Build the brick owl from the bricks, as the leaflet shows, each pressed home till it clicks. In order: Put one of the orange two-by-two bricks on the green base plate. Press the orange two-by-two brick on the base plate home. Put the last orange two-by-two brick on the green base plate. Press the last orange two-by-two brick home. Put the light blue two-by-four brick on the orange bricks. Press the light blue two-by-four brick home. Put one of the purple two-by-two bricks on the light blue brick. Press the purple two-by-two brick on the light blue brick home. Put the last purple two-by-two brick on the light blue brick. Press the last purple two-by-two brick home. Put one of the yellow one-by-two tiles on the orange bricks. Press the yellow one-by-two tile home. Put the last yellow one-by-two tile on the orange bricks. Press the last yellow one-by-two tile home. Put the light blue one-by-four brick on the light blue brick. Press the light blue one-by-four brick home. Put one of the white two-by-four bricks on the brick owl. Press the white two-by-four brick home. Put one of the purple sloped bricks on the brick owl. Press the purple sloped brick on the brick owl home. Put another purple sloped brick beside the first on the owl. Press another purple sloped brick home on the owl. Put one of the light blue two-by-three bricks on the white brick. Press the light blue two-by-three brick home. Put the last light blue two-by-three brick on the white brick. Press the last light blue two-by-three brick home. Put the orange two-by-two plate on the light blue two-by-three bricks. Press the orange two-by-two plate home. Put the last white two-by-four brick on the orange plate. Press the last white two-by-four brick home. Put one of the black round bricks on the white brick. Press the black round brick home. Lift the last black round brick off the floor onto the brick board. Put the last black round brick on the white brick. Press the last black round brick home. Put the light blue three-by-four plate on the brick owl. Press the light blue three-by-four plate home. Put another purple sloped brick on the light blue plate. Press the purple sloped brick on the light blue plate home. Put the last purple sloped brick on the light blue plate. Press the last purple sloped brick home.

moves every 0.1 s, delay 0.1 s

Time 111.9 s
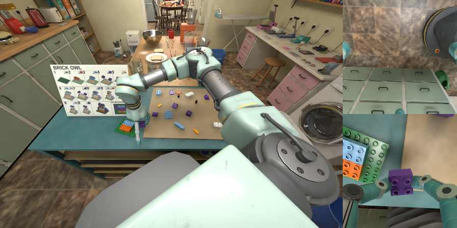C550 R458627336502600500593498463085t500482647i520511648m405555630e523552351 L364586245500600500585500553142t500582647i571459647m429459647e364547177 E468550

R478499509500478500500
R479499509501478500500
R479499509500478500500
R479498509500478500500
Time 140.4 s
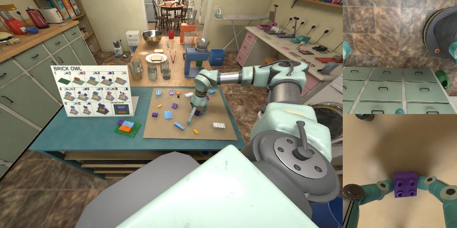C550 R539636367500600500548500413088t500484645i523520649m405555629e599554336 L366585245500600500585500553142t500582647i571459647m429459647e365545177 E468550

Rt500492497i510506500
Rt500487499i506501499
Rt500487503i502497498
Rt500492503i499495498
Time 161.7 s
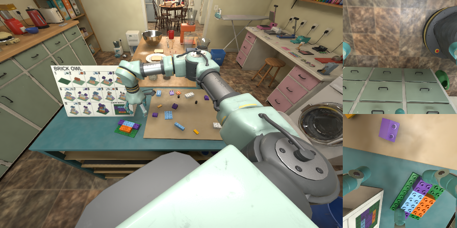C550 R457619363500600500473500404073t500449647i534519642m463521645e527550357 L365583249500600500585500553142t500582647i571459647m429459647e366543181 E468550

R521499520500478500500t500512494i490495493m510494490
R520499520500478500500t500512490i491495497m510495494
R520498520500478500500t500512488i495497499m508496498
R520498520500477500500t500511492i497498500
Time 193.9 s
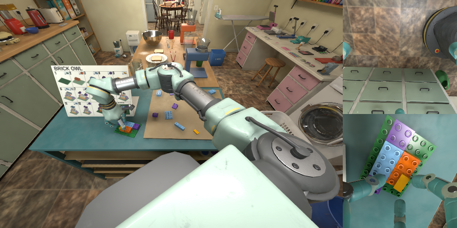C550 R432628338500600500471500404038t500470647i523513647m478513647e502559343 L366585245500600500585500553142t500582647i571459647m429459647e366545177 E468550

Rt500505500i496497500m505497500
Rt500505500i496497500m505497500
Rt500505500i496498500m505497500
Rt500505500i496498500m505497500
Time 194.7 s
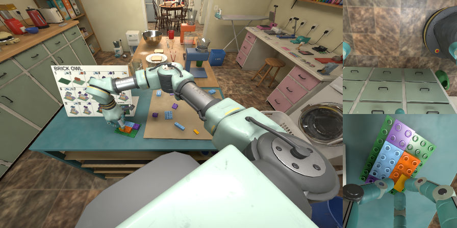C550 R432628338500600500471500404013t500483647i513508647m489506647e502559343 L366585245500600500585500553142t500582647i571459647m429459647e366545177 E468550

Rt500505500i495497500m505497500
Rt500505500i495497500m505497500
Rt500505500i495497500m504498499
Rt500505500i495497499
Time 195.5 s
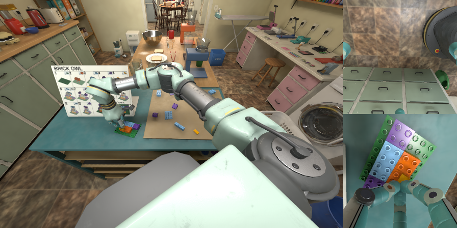C550 R432628338500600500471500404000t500493646i506503647m495503647e502559343 L366585245500600500585500553142t500582647i571459647m429459647e366545177 E468550

Rt500524484i469482473m531482473
Rt500524484m531482473
hold
Ri469483473
R501499499
R500501499
R500502499
R501503499
R501503499
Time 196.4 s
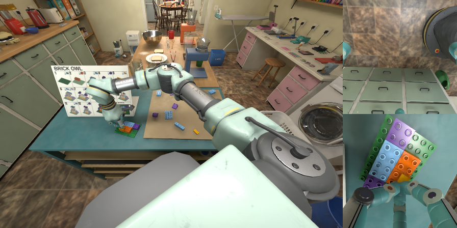C550 R432629338500600500471500404000t500494646i505503647m495503647e502559342 L366585245500600500585500553142t500582647i571459647m429459647e366545177 E468550

R502503499
R502503500
R502503500
R502503500
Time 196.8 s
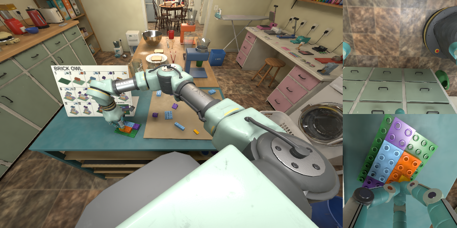C550 R432630338500600500471500404000t500494646i505503647m495503647e502560342 L366585245500600500585500553142t500582647i571459647m429459647e366545177 E468550

R501503500
R501503499
R501503499
R502504499m530483473
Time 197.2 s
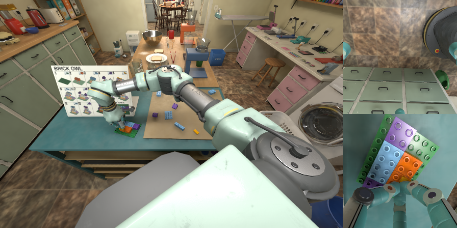C550 R432631338500600500471500404000t500494646i505503647m495503647e502561342 L366585245500600500585500553142t500582647i571459647m429459647e366545177 E468550

R502504500
hold
hold
hold
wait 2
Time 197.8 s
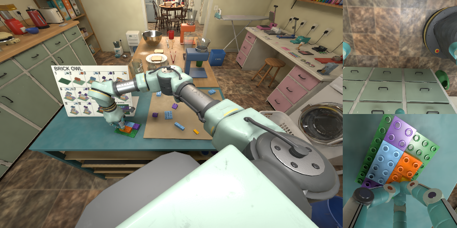C550 R432632338500600500471500404000t500494646i505502647m495502647e501561342 L366585245500600500585500553142t500582647i571459647m429459647e366545177 E468550

R502504500
hold
R502505500
R502506500
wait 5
R502502500
R502499500
R502495500
R502491500
R502487500
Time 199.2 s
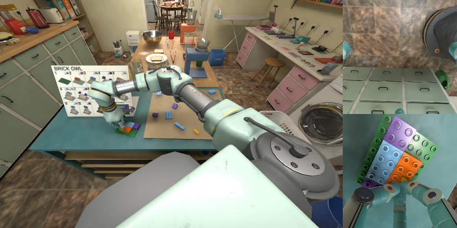C550 R432632338501600500471500404000t500494646i505502647m495502647e501561343 L366585245500600500585500553142t500582647i571459647m429459647e366545178 E468550

R501484499
R499484498
R497484497
R495484497
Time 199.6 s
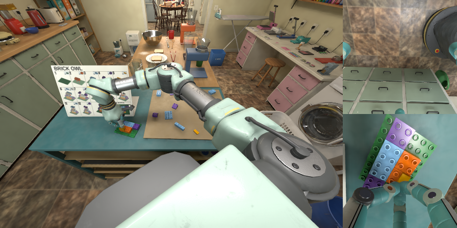C550 R431626342500600500471500404000t500494646i505502647m495502647e500556347 L365583249500600500585500553142t500582647i571459647m429459647e366543181 E468550

R494484496
R494484496
R494485496
R496488497
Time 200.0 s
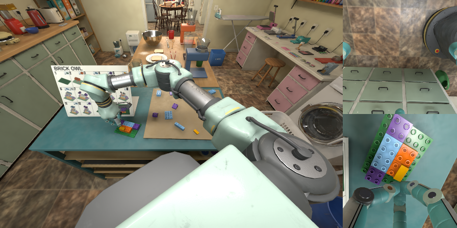C550 R429623337500600500471500404000t500494646i505502647m495502647e499555341 L366585245500600500585500553142t500582647i571459647m429459647e366545177 E468550

hold
hold
hold
hold
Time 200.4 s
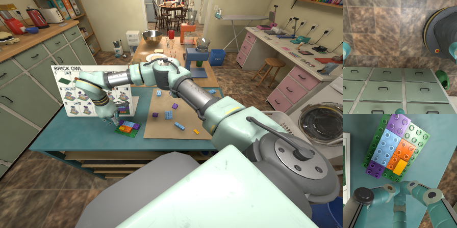C550 R428621337500600500471500404000t500494646i505502647m495502647e499554341 L366585245500600500585500553142t500582647i571459647m429459647e366545177 E468550

Rt500516490i476487482m523487482
Rt500499501i493496496m507496496
Rt500462508i529517507m471517507
Rt500441505i552531504m447531504
Rt500441499i555532501m445533501
Rt500465495i538522495m462523495
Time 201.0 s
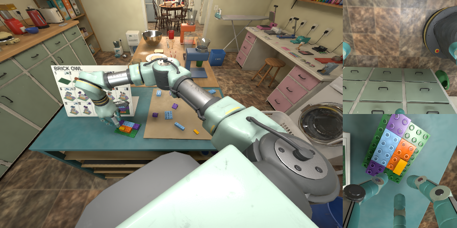C550 R428621337500600500471500404081t500447654i540523654m460523654e498554341 L366585245500600500585500553142t500582647i571459647m429459647e366545177 E468550

Rt500481494i522513493m478513493
Rt500489496
Rt500493497
hold
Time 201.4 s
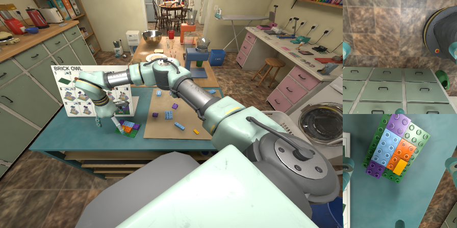C550 R428621337500600500471500404142t500419647i570540647m431540647e498554341 L366585245500600500585500553142t500582647i571459647m429459647e366545177 E468550

R503499500t500504500i498499500m502499500
R509499499500501500500t500514500i490494500m510494500
R517499499500502500500i490494500
R527499499500504500500t500510499i491495499m508495499
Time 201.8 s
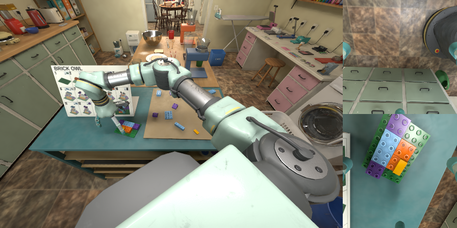C550 R429621336501600500470500405130t500427647i564536647m437537648e500554342 L366585245500600500585500553142t500582647i571459647m429459647e366545177 E468550

R535499499500506501500t500506500i491495499m508495499
R545499498500508501500t500505500i490495500m509495500
R552499498500509500500t500505500i489494500m510494500
R557499498500510500500t500506500i489494500m510494500
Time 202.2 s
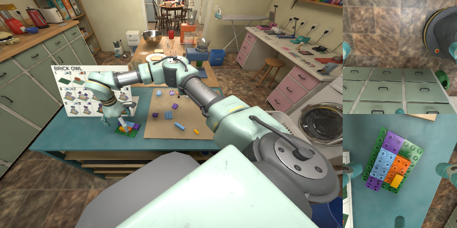C550 R440621336500600500464500407107t500436647i552530647m447531647e512555347 L366585245500600500585500553142t500582647i571459647m429459647e366545177 E468550

R560499499500510500500t500507500i490494500m510494500
R561500499500510500500t500508500i490494498m510494500
R562500499500510499500t500509500i490494494m510494496
R562500498499510499500t500509500i490494490m510494491
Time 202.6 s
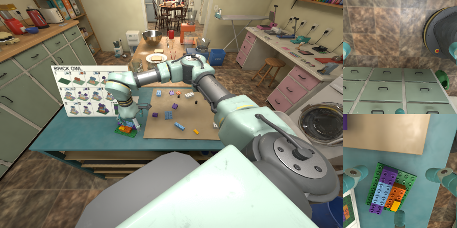C550 R458621336499600501454500411082t500445647i539523645m459523647e529556352 L366585245500600500585500553142t500582647i571459647m429459647e366545177 E468550

R562500498499510499500t500508500i489494489m511494487
R562500497500510500500t500512494i490494492m510494490
R562500497500510500500t500512491i491495496m510494495
R562500497500510500500t500512488i498499498m503498498
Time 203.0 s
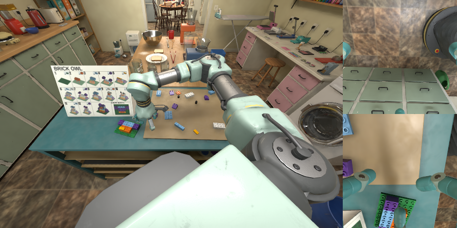C550 R477621335500600500445500417051t500459643i525515633m473515634e547556354 L366585245500600500585500553142t500582647i571459647m429459647e366545177 E468550

R562500498500510500500t500511491i497498499m505498499
R561499498500510499500t500509495
R561499497499510499500t500506498
R561499497499510499500t500501502
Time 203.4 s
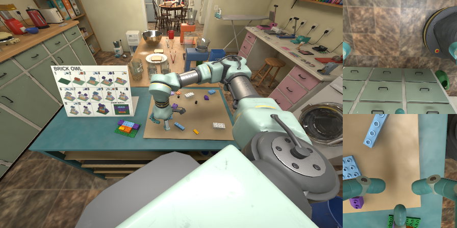C550 R496622335500600501436500423035t500473633i522512632m479513632e566557351 L366585245500600500585500553142t500582647i571459647m429459647e366545177 E468550

R562499498500510500500t500499501i492496496m507495496
R562499498500510500500t500499500i500500501m500500501
R562499498500510500500t500503498i501501501m498501501
R561500497500510500500t500503499
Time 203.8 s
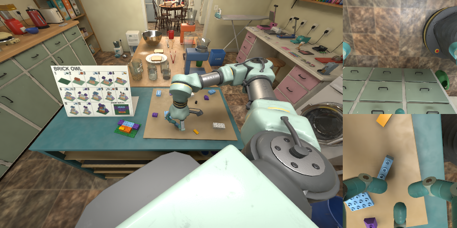C550 R515622334500600500428500431031t500473633i518511631m482511631e587556343 L366585245500600500585500553142t500582647i571459647m429459647e366545177 E468550

R558502498500510500500
R547509498500508500500t500501500
R534518499500506499500
R519523499
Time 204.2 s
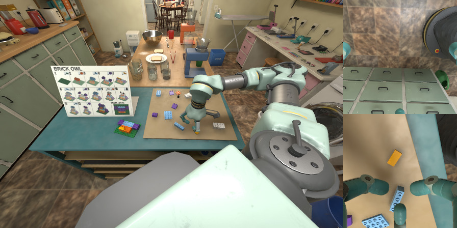C550 R531623334499600500421500438032t500476632i520512632m479512632e602556333 L366585245500600500585500553142t500582647i571459647m429459647e365545177 E468550

R509524499
R504517499
hold
R501503499
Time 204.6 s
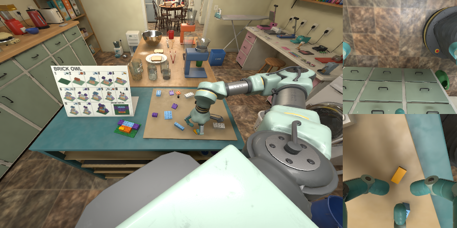C550 R535630334500600500420500440032t500476632i520512632m479512632e603558332 L365585245500600500585500553142t500582647i571459647m429459647e365545177 E468550

hold
hold
hold
hold
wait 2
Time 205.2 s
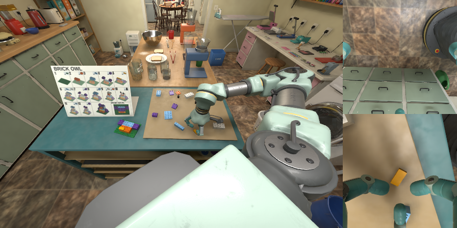C550 R535631334501600500420501440032t500476632i520512632m479512632e603558332 L366585245500600500585500553142t500582647i571459647m429459647e365545177 E468550

R500499500
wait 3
R501506498
R501513498
R501519497
R501520498
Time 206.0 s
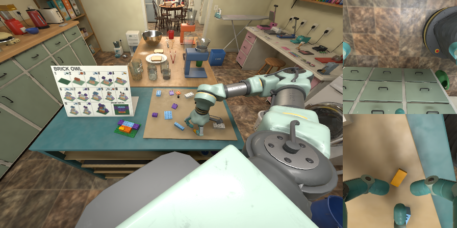C550 R535633334501600500420501440032t500476632i520512632m479512632e603559332 L366585245500600500585500553142t500582647i571459647m429459647e365545177 E468550

R501517498
R501514499
R501510499
R501507499
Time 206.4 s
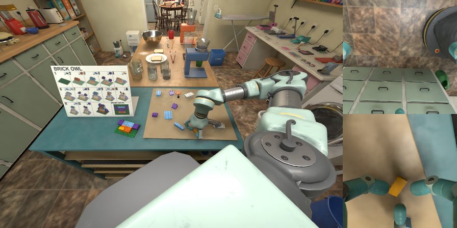C550 R535639334501600500420501440032t500476632i520512632m479512632e602561332 L366585245500600500585500553142t500582647i571459647m429459647e365545177 E468550

R501504499
R501503499
hold
hold
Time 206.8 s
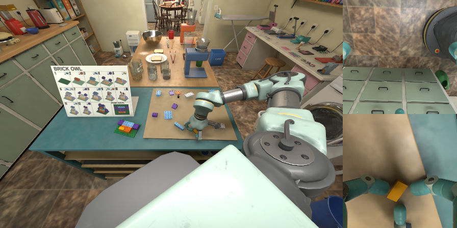C550 R535641334501600500420501440032t500476632i520512632m479512632e602562333 L366585245500600500585500553142t500582647i571459647m429459647e365545177 E468550

hold
hold
R500499499500501500500
R501500499
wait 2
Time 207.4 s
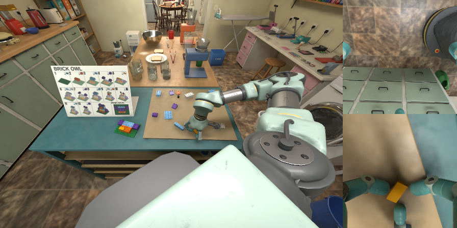C550 R535641333501600500420501440032t500476632i520512632m479512632e602562333 L366585245500600500585500553142t500582647i571459647m429459647e365545177 E468550

R501499500
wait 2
Rt500505500i496497500m504497500
hold
Rt500504500m504498500
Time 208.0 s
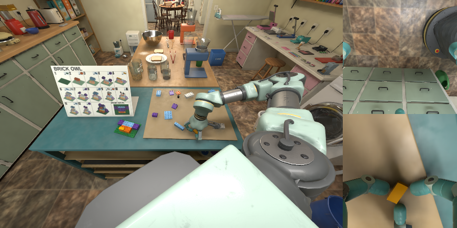C550 R535641334501600500420501441027t500478632i519511632m481511632e602562332 L366585245500600500585500553142t500582647i571459647m429459647e365545177 E468550

Rt500499500i499500500m501500500
Rt500501499i497498498m503498498
Rt500503498i495497497m505497497
Rt500504498i495497497m505497497
hold
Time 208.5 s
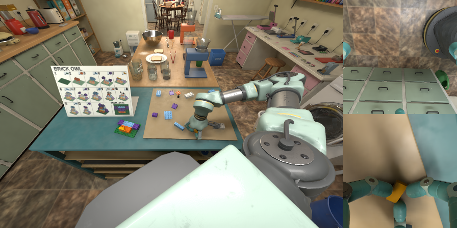C550 R535641334501600500420501441019t500481632i514509631m486509631e602562332 L366585245500600500585500553142t500582647i571459647m429459647e365545177 E468550

Rt500504499i498497499m502497499
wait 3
R500498499
R500497499
R500495499
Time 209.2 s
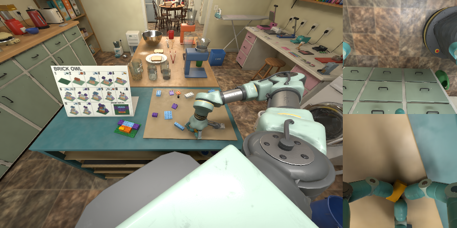C550 R535641334501600500420501441017t500481632i513509631m487509631e602562333 L366585245500600500585500553142t500582647i571459647m429459647e365545177 E468550

R501493499
R501491499
R501489499t500503498i499498499m501498499
R500488499
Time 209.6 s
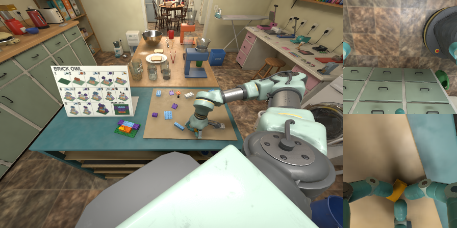C550 R535639333501600500420501441017t500481632i512508631m487508631e603561332 L366585245500600500585500553142t500582647i571459647m429459647e365545177 E468550

R500487499t500502499i500499500m500499500
R500486499
R501485499
R501485499t500503499i499498500
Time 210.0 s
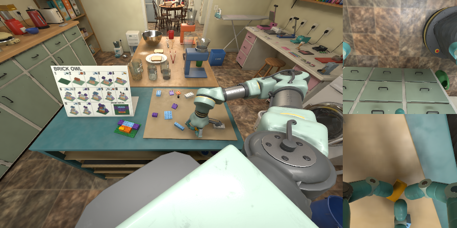C550 R535635333501600500420501441017t500481632i512509631m487508631e603560332 L366585245500600500585500553142t500582647i571459647m429459647e365545177 E468550

R501486499
R501490499i500498500
Rt500502499i500499500m499499501
Ri501499500
